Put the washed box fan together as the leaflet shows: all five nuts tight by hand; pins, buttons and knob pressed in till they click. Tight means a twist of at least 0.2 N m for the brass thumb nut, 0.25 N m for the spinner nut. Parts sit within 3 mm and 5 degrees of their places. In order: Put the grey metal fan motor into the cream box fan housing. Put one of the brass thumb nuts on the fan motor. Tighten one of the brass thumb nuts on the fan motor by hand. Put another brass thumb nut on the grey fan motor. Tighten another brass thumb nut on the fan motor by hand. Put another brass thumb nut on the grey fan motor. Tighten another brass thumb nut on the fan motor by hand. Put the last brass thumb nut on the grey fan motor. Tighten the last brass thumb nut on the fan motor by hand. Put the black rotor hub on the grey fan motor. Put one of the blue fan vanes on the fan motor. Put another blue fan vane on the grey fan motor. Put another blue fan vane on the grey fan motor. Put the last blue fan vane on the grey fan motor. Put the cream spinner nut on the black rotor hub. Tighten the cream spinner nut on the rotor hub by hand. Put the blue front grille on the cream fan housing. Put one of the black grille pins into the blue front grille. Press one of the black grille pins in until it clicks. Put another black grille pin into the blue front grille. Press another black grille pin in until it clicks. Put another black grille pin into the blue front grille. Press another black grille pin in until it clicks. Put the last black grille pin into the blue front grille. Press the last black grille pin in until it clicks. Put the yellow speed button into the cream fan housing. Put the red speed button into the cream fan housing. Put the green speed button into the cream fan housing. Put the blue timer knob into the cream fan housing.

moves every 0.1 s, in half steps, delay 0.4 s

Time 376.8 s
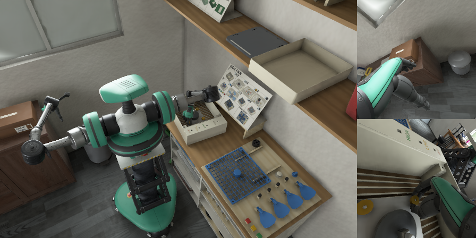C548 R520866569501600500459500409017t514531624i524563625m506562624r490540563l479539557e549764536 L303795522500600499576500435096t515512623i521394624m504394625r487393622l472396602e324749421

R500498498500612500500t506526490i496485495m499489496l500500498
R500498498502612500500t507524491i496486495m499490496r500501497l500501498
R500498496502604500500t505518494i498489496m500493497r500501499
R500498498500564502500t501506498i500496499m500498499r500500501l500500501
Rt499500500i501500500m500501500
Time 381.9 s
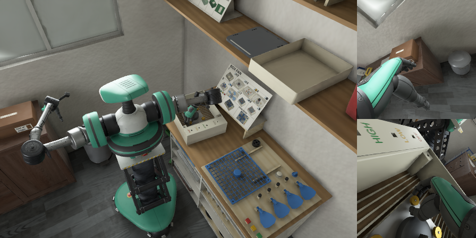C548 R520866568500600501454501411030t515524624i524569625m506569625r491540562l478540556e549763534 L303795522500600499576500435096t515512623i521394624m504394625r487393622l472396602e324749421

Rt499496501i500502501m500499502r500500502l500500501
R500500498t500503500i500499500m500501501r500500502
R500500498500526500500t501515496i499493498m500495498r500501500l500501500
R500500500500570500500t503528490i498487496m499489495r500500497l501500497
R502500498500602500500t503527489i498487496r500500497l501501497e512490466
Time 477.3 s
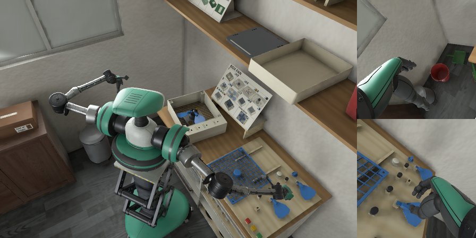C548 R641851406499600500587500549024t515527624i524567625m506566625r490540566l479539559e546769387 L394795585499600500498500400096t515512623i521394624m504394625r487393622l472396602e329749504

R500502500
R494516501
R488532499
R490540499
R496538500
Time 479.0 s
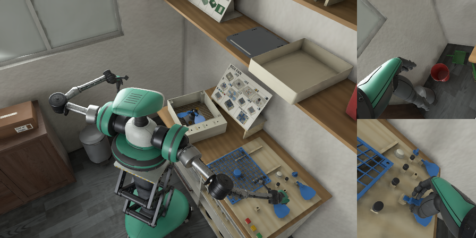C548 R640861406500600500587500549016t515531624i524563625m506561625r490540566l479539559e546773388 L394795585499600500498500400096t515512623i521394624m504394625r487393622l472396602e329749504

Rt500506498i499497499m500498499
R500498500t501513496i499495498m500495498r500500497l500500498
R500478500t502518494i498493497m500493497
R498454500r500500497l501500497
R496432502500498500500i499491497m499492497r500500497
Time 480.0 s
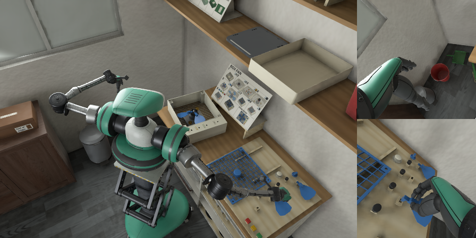C548 R639844407500600500587500549009t515534624i524558625m506559625r490540561l479540555e543766384 L394795585499600500498500400096t515512623i521394624m504394625r487393622l472396602e329749504

R447466595500478502500e488460497
R442486606500476502500r499501498l500501498e494466503
R441496610500476502500e501478506
R439500610500476502500e507484509
R439500610502474500500r500502499l500501499
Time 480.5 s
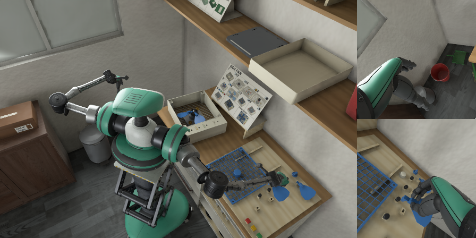C548 R628829426500600499578500562009t515534624i524558625m506558625r490541558l479540553e537754381 L394795585499600500498500400096t515512623i521394624m504394625r487393622l472396602e329749504

R439500610502474500500
R439500610500474500500
R439500612500474502500
R439500612500476502500
R441498610500476500500
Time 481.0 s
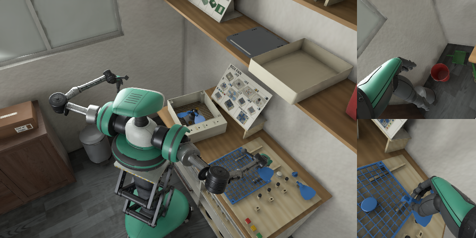C548 R612829456501600500562500579009t515534624i524558625m506558625r490543556l478541551e540748384 L394795585499600500498500400096t515512623i521394624m504394625r487393622l472396602e329749504

R441498608502476500500
R439500608502474500500
R439500610500474500500
R439498610500476500500
R441498610502476500500
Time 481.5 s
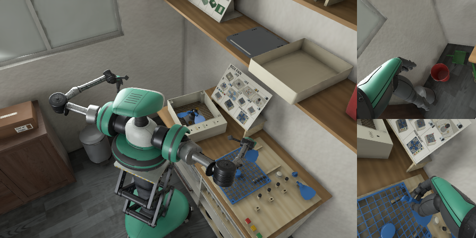C548 R597829483500600499544500590009t515534624i524558625m506558625r490543556l478541551e550749393 L394795585499600500498500400096t515512623i521394624m504394625r487393622l472396602e329749504

R441498610502476500500
R441498610500476500500
R441498610500474500500
R441498610502474500500
R439498610502476500500e524550600
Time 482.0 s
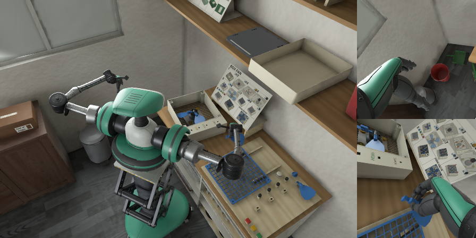C548 R581829513500600500522500598009t515534624i524558625m506558625r490543556l478541551e563760408 L394795585499600500498500400096t515512623i521394624m504394625r487393622l472396602e329749504

R439498610502476500500
R439496610502474498500
R441498610502476500500
R441498610502476500500
R441500608502476500500
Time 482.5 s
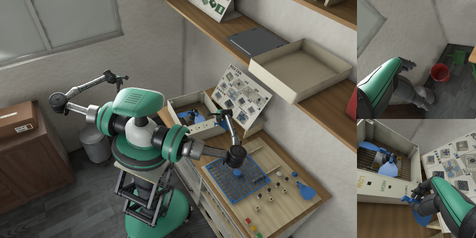C548 R562829545500600499496501600009t515534624i524558625m506558625r490543556l478541551e571775435 L394795585499600500498500400096t515512623i521394624m504394625r487393622l472396602e329749504

R439500608500474500500
R441502610502476500500e458508616
R442510604502476500500
R456534582502482500500
R469560556502488500500t501516495m500492496
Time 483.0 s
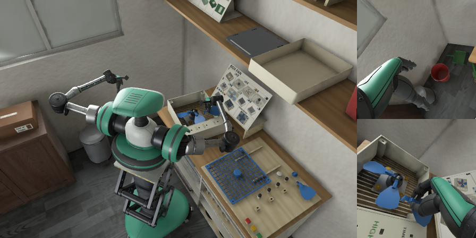C548 R546829575500600499473501596009t515534624i524558625m506558625r490543556l478541551e565783466 L394795585499600500498500400096t515512623i521394624m504394625r487393622l472396602e329749504

R487564528
R499550508
R506528499
hold
hold
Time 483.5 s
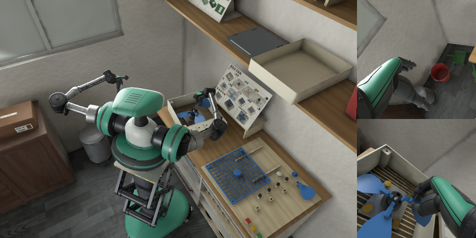C548 R537841591500600499461501592009t515534624i524558625m506558625r490543556l478541551e553787487 L394795585499600500498500400096t515512623i521394624m504394625r487393622l472396602e329749504

hold
R502502498507500495500
R505504495513502490500
R505502495509502493500
hold
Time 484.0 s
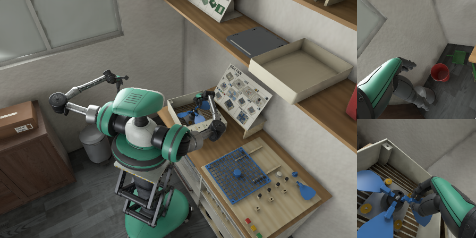C548 R537843591500600500461500592009t515534624i524558625m506558625r490543556l478541551e552789487 L394795585499600500498500400096t515512623i521394624m504394625r487393622l472396602e329749504

hold
hold
hold
hold
R500500498
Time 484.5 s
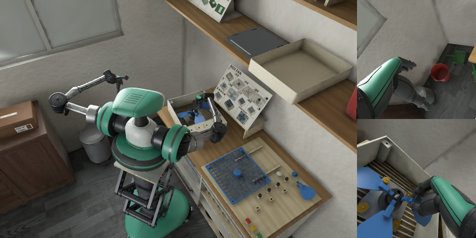C548 R538843591504600506462496592009t515534624i524558625m506558625r490543556l478541551e554790483 L394795585499600500498500400096t515512623i521394624m504394625r487393622l472396602e329749504

R500502498
R500504500
R500506500
R500504500
R500504500
R500502500
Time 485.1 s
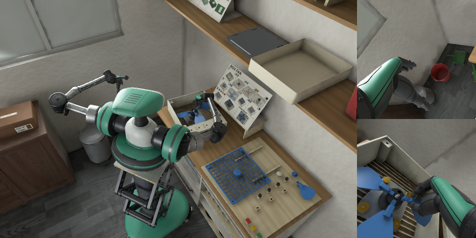C548 R538844591504600506462496592009t515534624i524558625m506558625r490543556l478541551e554790483 L394795585499600500498500400096t515512623i521394624m504394625r487393622l472396602e329749504

R500504500
R500504500
R500506500
R500508500
R500498500
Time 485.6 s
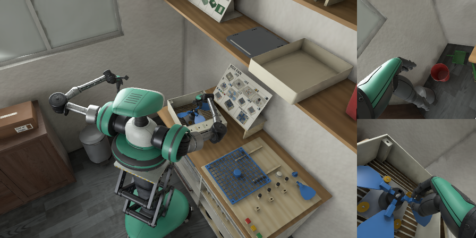C548 R538846591504600506462496592009t515534624i524558625m506558625r490543556l478541551e554790483 L394795585499600500498500400096t515512623i521394624m504394625r487393622l472396602e329749504

hold
R500498500
hold
hold
hold
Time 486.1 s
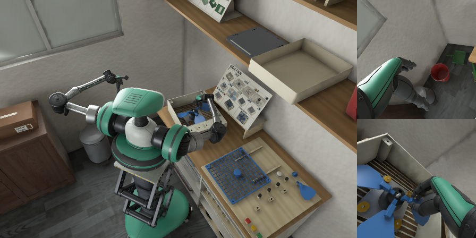C548 R538846591504600506462496592009t515534624i524558625m506558625r490543556l478541551e554791484 L394795585499600500498500400096t515512623i521394624m504394625r487393622l472396602e329749504

R500496500
R500492500
hold
hold
hold
R500498498502500500500
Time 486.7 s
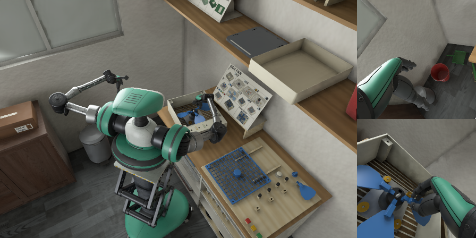C548 R538845591504600506462496592009t515534624i524558625m506558625r490543556l478541551e554790484 L394795585499600500498500400096t515512623i521394624m504394625r487393622l472396602e329749504

R498498496504502498500
R498500498506504497500
R498504498
R500506498500500500500
R500506500
R500508500
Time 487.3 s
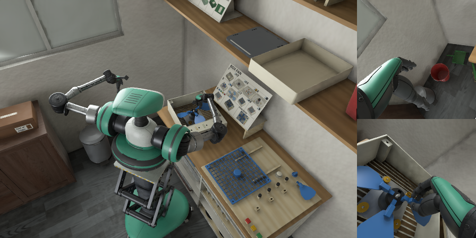C548 R538845590506600508463495593009t515534624i524558625m506558625r490543556l478541551e555791482 L394795585499600500498500400096t515512623i521394624m504394625r487393622l472396602e329749504

R500510500
R500512498
R500498498
R500492500
hold
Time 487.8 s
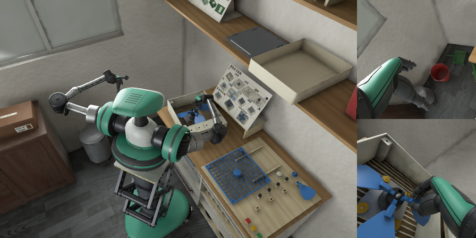C548 R538846591506599509463494593009t515534624i524558625m506558625r490543556l478541551e554791482 L394795585499600500498500400096t515512623i521394624m504394625r487393622l472396602e329749504

hold
hold
Rt503516494i498490496
R500496500
R500492500
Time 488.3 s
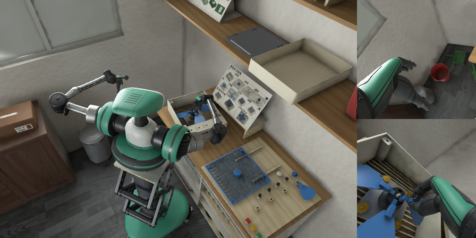C548 R538846590506599508463494593007t515535624i524558625m506557624r490543556l478541551e555791482 L394795585499600500498500400096t515512623i521394624m504394625r487393622l472396602e329749504

R500492500
hold
hold
hold
R498498498501496492500
R496496498500492486500
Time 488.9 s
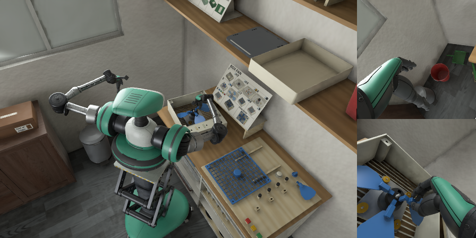C548 R538845590506599508463494593007t515535624i524558625m506557624r490543556l478541551e555791482 L394795585499600500498500400096t515512623i521394624m504394625r487393622l472396602e329749504

R494496501500490484500
R494496501500492486500
hold
R500500500500498498500
hold
hold
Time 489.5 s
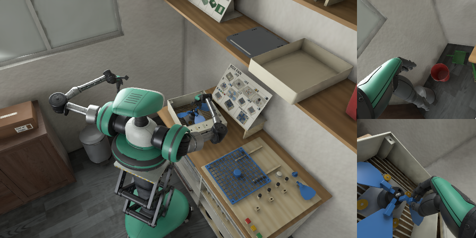C548 R537844591516598509457498590007t515535624i524558625m506557624r490543556l478541551e555790483 L394795585499600500498500400096t515512623i521394624m504394625r487393622l472396602e329749504

R500498496508502497500
R497498492515506494500
R497500488521506493500
R497498490521506493500
R499500490519506494500
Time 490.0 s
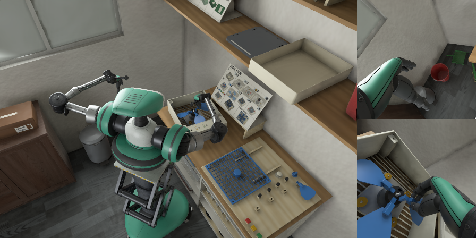C548 R537844591517598512457497590007t515535624i524558625m506557624r490543556l478541551e555790482 L394795585499600500498500400096t515512623i521394624m504394625r487393622l472396602e329749504

R497498492517506494500
hold
hold
Rt503516495m500494498
hold
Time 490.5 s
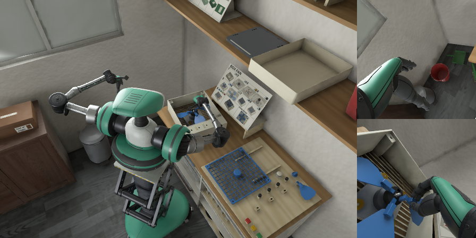C548 R536844589523594526461484591007t515535624i524558625m506557624r490543556l478541551e559793474 L394795585499600500498500400096t515512623i521394624m504394625r487393622l472396602e329749504

R500498500502500500500
R500498498506498499500
R499498494508496501500
R499500494506498501500
R500500498
